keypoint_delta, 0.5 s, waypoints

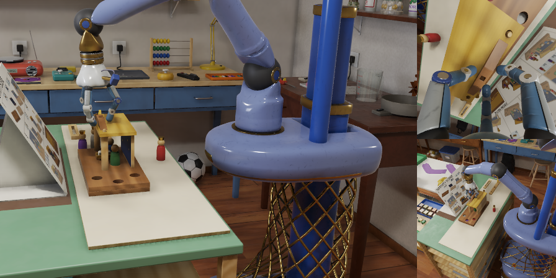R -284 368 1366, 7 100 2, -95 7 -30, 42, tips 0 -29 146, 25 15 147, -25 14 146. Base. Camera 521, 1 29 96, 100 -4 0

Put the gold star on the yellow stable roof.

R494469541501500501493499498t500500500i500500500m499501501
